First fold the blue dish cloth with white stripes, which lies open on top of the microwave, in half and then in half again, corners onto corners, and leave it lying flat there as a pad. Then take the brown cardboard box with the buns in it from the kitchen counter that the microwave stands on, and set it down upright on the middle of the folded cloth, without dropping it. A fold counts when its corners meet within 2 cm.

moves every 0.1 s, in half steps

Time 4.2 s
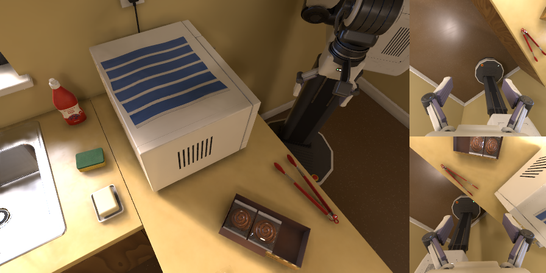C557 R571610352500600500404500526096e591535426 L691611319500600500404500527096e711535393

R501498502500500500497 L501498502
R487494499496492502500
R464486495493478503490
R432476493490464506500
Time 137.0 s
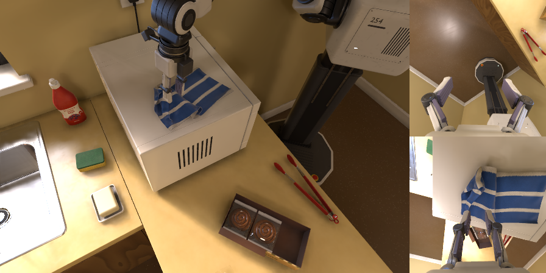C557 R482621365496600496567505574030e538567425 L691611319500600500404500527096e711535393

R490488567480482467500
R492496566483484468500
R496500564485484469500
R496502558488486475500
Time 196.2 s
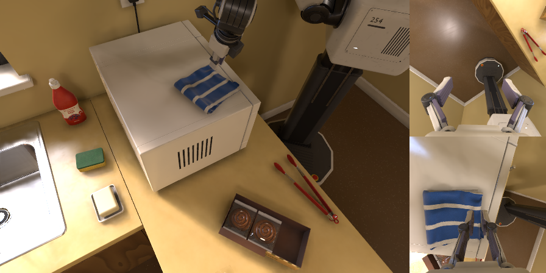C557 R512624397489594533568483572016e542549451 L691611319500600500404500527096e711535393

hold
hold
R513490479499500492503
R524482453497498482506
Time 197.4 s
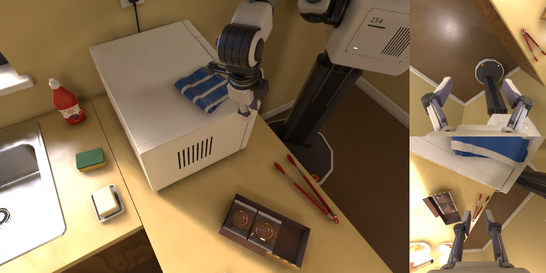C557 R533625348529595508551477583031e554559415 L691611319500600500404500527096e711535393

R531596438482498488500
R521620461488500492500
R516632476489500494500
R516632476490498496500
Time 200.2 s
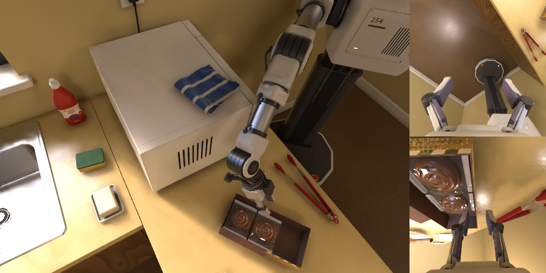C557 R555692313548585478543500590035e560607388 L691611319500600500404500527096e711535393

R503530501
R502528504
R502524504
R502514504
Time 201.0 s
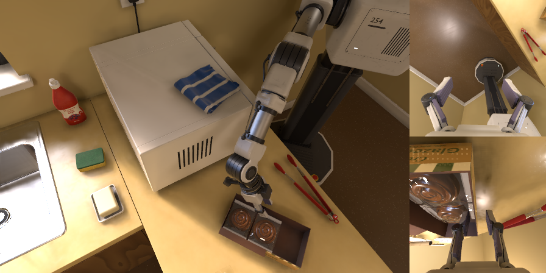C557 R556699313548585478543500590029e560613387 L691611319500600500404500527096e711535393

R502496504
hold
hold
hold
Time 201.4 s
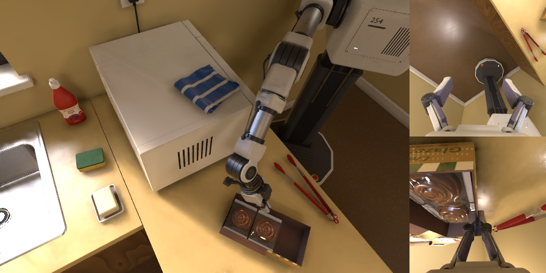C557 R555699313548585478543500590000e560613387 L691611319500600500404500527096e711535393

hold
hold
R502478504
R502458504
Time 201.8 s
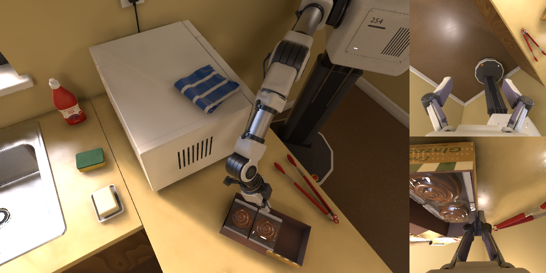C557 R555697313548585478543499590000e560612387 L691611319500600500404500527096e711535393

R502442504
R503440503
R503444503
R503456503
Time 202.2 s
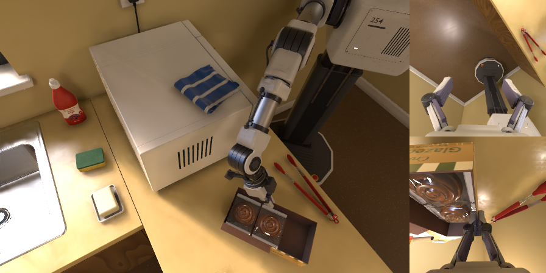C557 R556686313548585478543499590000e560602388 L691611319500600500404500527096e711535393

R501474502
hold
hold
hold
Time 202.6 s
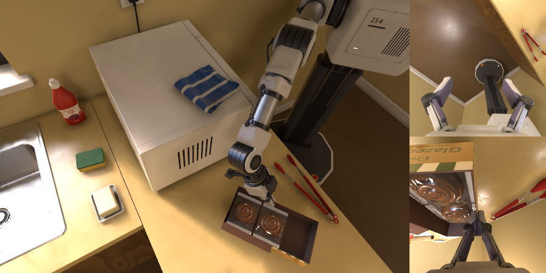C557 R555684313548585478543499590000e560601389 L691611319500600500404500527096e711535393

R504492505498500501500
R504486505
R504474505
R503462507
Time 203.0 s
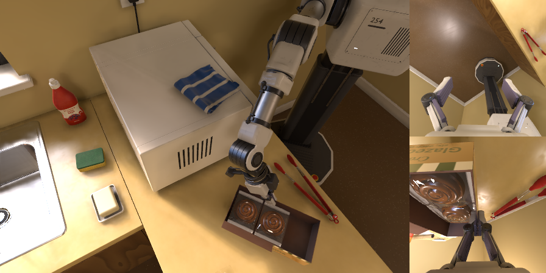C557 R556681313548585477543500590000e560598389 L691611319500600500404500527096e711535393

R504448509
R505438511
R505428511
R504424509
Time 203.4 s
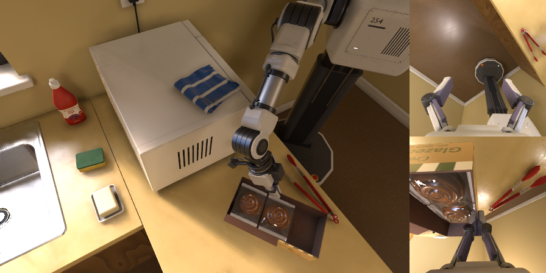C557 R556668315547585477543500590000e560588392 L691611319500600500404500527096e711535393

R504420509
R504422509
R506420509
R505422507
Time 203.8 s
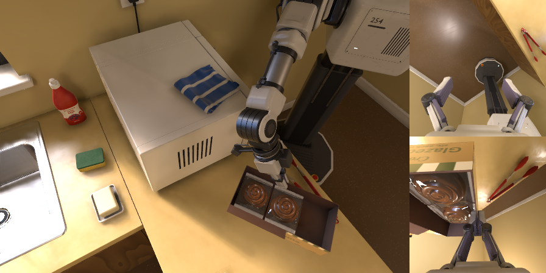C557 R557652316547585477543500590000e561578396 L691611319500600500404500527096e711535393

R505420507
R503420507
R503420507
R503422507
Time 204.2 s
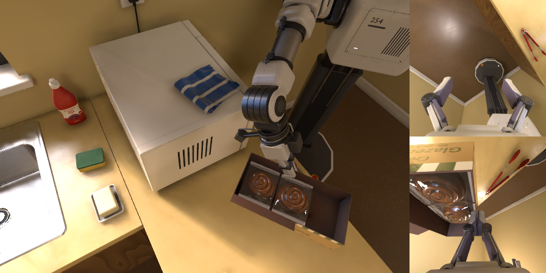C557 R557637317547585477543500590000e562571400 L691611319500600500404500527096e711535393

R503422507
R499424509
R492430516
R482440525
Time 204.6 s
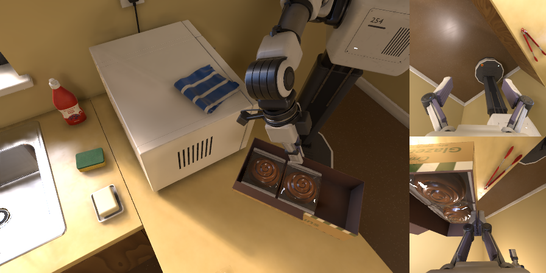C557 R555622319547585477543500590000e563566403 L691611319500600500404500527096e711535393

R468456537500498500500
R454470547500496500500
R447484554500496500500
R444492559500496500500
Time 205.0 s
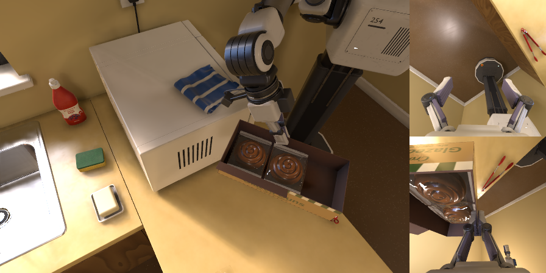C557 R545617328548585478541500591000e557563409 L691611319500600500404500527096e711535393

R442498565500496500500
R443498566501496502500
R445496568501496502500
R448496569501494502500
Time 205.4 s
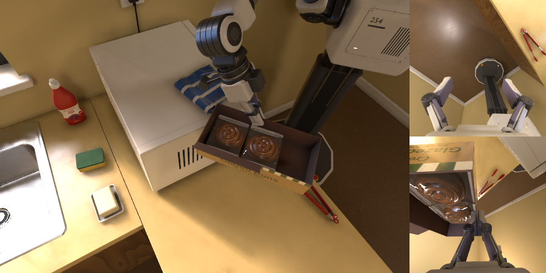C557 R534617339549585479539500592000e549561419 L691611319500600500404500527096e711535393

R451498570500494500500
R453498571500494500500
R455496575501492502500
R456496576501492502500
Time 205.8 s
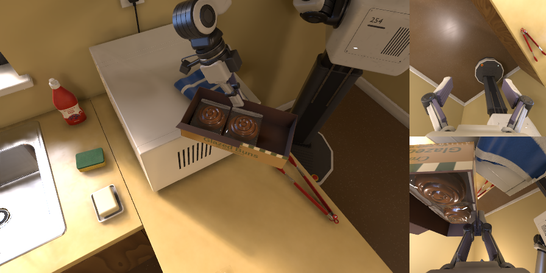C557 R524617354550585481535500594000e541560430 L691611319500600500404500527096e711535393

R457498576501492502500
R460498577501492502500
R464496577501490502500
R465496579503490501500
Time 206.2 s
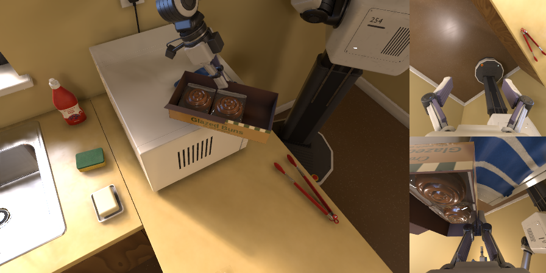C557 R513617371551585484529501596000e534561442 L691611319500600500404500527096e711535393

R466496581503488501500
R469498582500486500500
R473498582500486500500
R475496582501486502500
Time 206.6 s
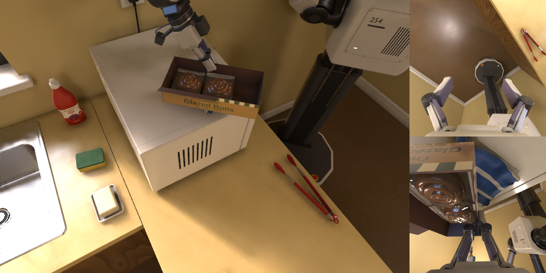C557 R506617387552585489521501598000e528564455 L691611319500600501404500527096e711535393

R477498576503486501500
R482504568503486501500
R487512553503488501500
R492518540500490500500
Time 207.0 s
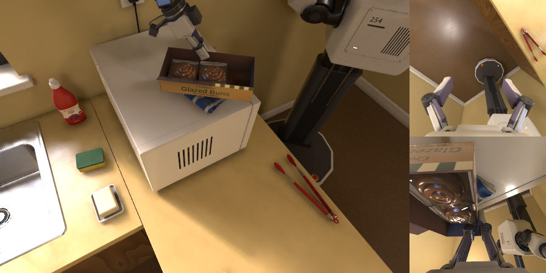C557 R502619400552585494512500599000e524568465 L691611319500600500404500527096e711535393

R498520527500494500500
R500518515500496500500
R503512507
R503508503
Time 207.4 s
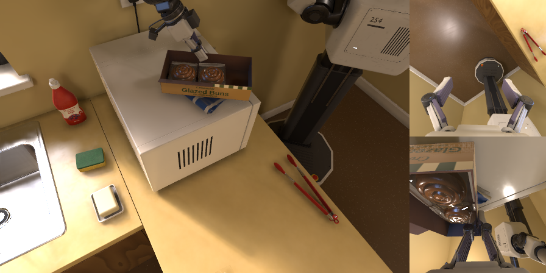C557 R501623402553585495510500600000e522571467 L691611319500600500404500527096e711535393

R503502503
hold
hold
hold
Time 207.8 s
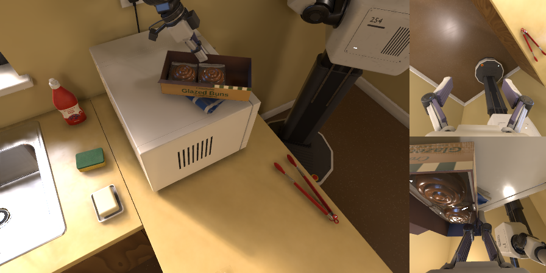C557 R501623402553585495510500600000e521571468 L691611319500600500404500527096e711535393

hold
hold
R507496501
hold
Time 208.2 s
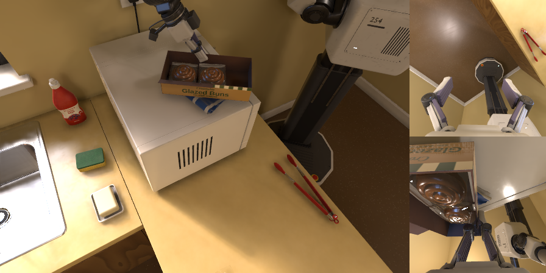C557 R501623402553585495510500600000e521571468 L691611319500600500404500527096e711535393

hold
hold
R502502495
R503506490
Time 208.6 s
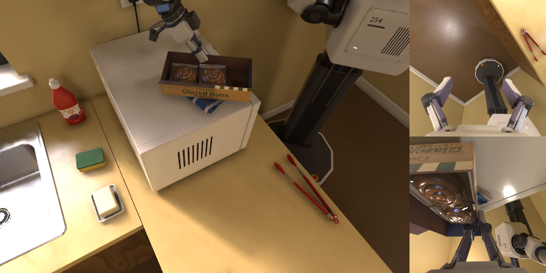C557 R501623402553585495510500600000e522571467 L691611319500600500404500527096e711535393

R503508492
R504510498
R504512505
R503510507
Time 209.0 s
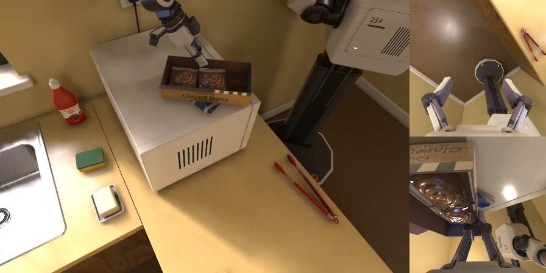C557 R501626401553585495510500600000e521572466 L691611319500600500404500527096e711535393

R503508507
R504508505
R505506502
hold
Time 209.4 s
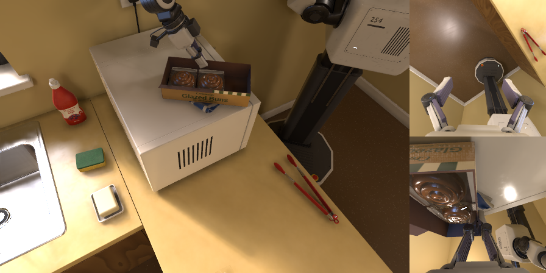C557 R502628401553585495510500600000e521573467 L691611319500600500404500527096e711535392

hold
hold
hold
hold
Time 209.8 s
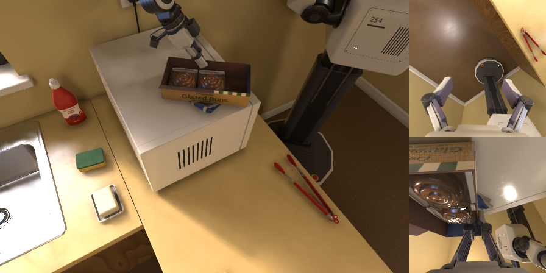C557 R501628401553585495510500600000e521573467 L691611319500600500404500527096e711535392

hold
hold
R503500501501500502510
hold
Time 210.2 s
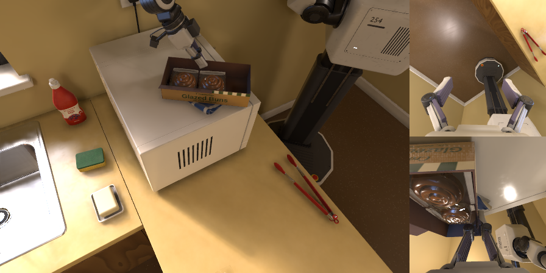C557 R501628401553585495510500600000e521573467 L691611319500600500404500527096e711535392

hold
hold
R503492503
R503474503
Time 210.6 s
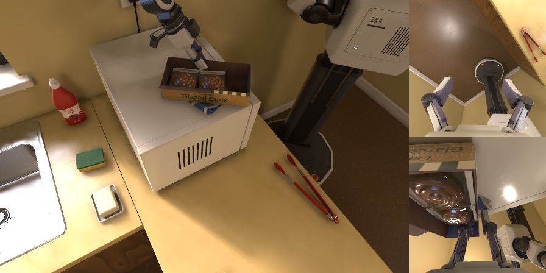C557 R501628401552585495510500600016e521573467 L691611319500600500404500527096e711535393

R503454501500500500506
R507440495
R517440482500500500506
R534450460
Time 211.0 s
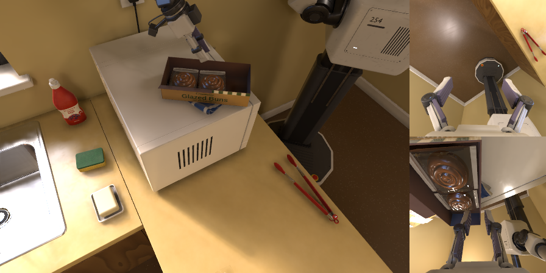C557 R503616398552585495510500600028e524568464 L691611319500600500404500527096e711535393

R547462440500500500507
R555470428
R556472425499500498507
R557472427
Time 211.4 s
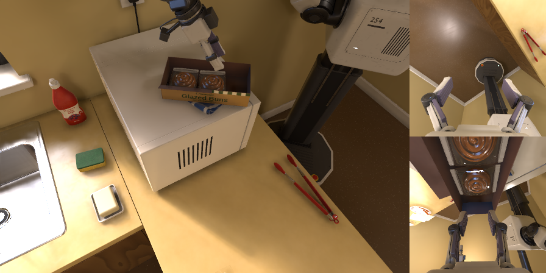C557 R512611385552585496509499600044e531560451 L691611319500600500404500527096e711535393

R557470427497502499507
R557470427
R555470428498502501506
R554472431
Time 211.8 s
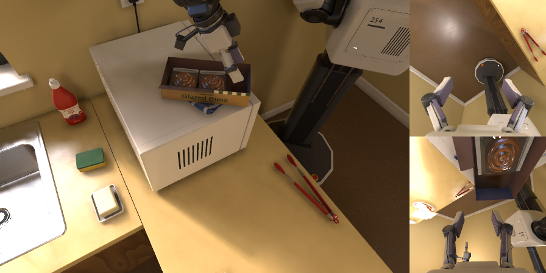C557 R524604368552585496510499600057e540556438 L691611319500600500404500527096e711535393

R551474434499500498503
R542480448
R529486466
R516492487
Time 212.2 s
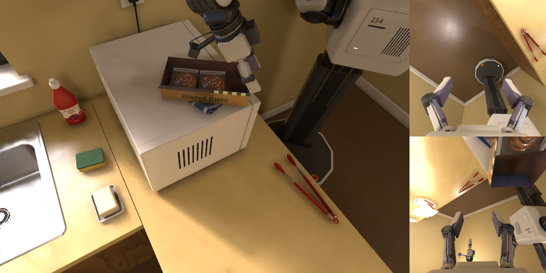C557 R531601358552585496509499600060e547556427 L691611318500600500404500527096e711535393

R506496500
hold
hold
hold
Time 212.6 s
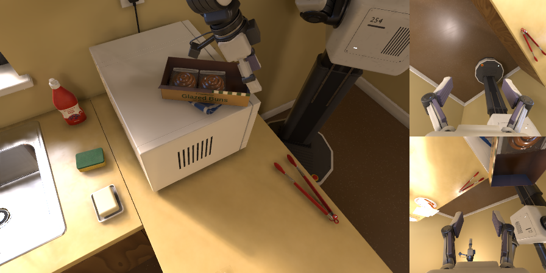C557 R531601358553585495510500600060e547556427 L691611319500600500404500527096e711535393

hold
hold
hold
hold
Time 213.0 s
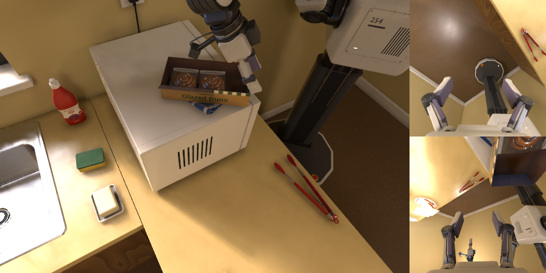C557 R531601358553585495510500600061e547556427 L691611319500600500404500527096e711535393

hold
hold
hold
hold
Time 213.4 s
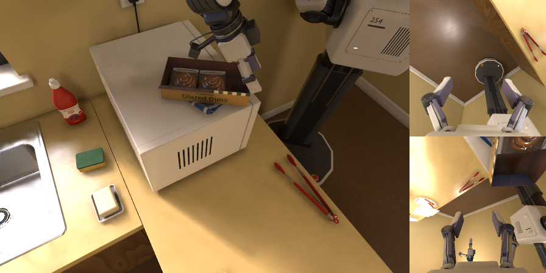C557 R531601358553585495510500600060e547556427 L691611319500600500404500527096e711535393

hold
hold
hold
hold
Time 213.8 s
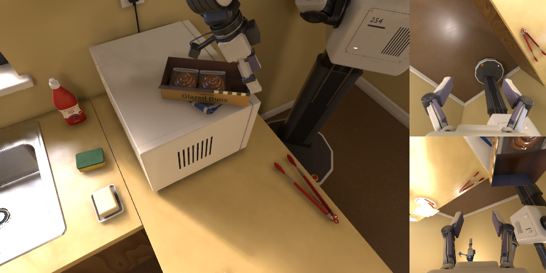C557 R531601358553585495510500600060e547556427 L691611319500600500404500527096e711535393

done
